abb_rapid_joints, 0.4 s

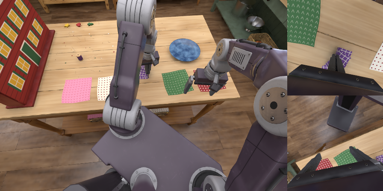R joints -34 28 96 0 56 -1, 384 31 138, 0 0 -100, -57 82 0, 110. L joints 25 38 111 0 30 26, 390 341 19, 1 0 -100, -78 63 0, 2. Torso joints 607. Camera -10 41 698, 34 28 -90, 64 -77 0
T_ROB_R: MoveAbsJ [-33.9,27.5,96.4,0.1,56.1,-1.0], vmax, fine, tool0;
T_ROB_R: g_MoveTo 110.0;
T_ROB_L: MoveAbsJ [24.9,37.7,111.3,0.0,30.4,25.9], vmax, fine, tool0;
T_ROB_L: g_MoveTo 2.5;
Set_torso [607.1];

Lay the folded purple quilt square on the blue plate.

T_ROB_R: MoveAbsJ [-33.9,27.4,96.6,0.1,56.0,-1.0], vmax, fine, tool0;
T_ROB_L: MoveAbsJ [24.9,33.6,111.0,0.0,34.8,25.9], vmax, fine, tool0;
T_ROB_L: g_MoveTo 0.0;
